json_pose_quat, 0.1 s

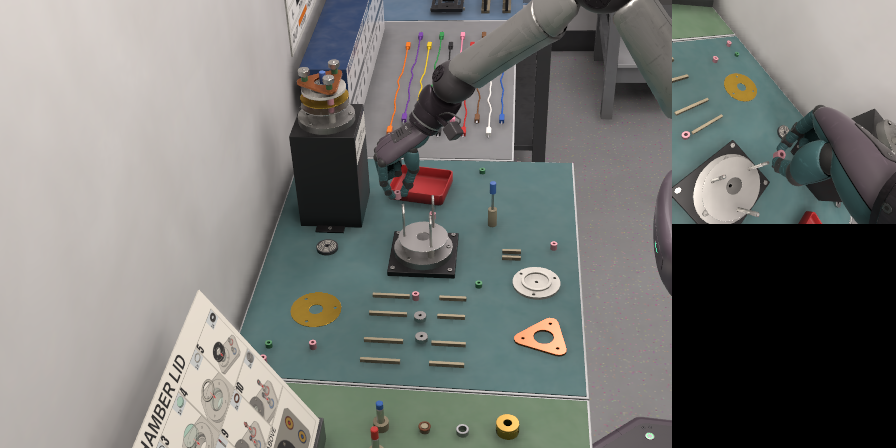R 615 -51 156, 0 0 -100, 92 38 0, 0, tips 15 37 124, 16 58 126, 7 45 63, -10 43 56, -22 42 51. Base. Camera 308 1378 1180, 23 -77 -60, -97 -23 -8
{"arm": {"position": [0.615, -0.051, 0.156], "rotation": [0.003, 0.556, 0.831, -0.001], "gripper": 0.000, "thumb": [0.015, 0.037, 0.124], "index": [0.016, 0.058, 0.126], "middle": [0.007, 0.045, 0.063], "ring": [-0.010, 0.043, 0.056], "little": [-0.022, 0.042, 0.051]}, "base": [0.000, 0.000, 0.000]}

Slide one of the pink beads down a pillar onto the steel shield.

{"arm": {"position": [0.609, -0.052, 0.151], "rotation": [0.001, 0.554, 0.833, -0.001], "thumb": [0.019, 0.051, 0.119], "index": [0.018, 0.045, 0.121], "ring": [-0.011, 0.042, 0.056], "little": [-0.021, 0.042, 0.051]}}
